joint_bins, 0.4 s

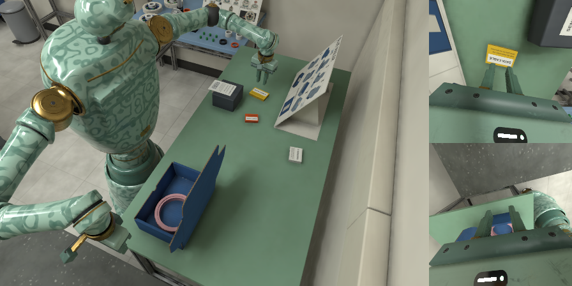R joints 67 78 -47 112 133 -127 -18, 424 -419 972, 1 0 -100, -100 -9 -1, 36. L joints 47 79 -42 94 114 -104 -52, 434 519 872, 0 0 -100, -100 10 0, 24. Torso joints 274. Base. Camera 782 -504 1726, -32 54 -78, 86 51 -1

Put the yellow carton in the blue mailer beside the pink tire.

128 128 128 128 128 128 128 83 118 123 126 122 116 144 118 236 128 128 128 128
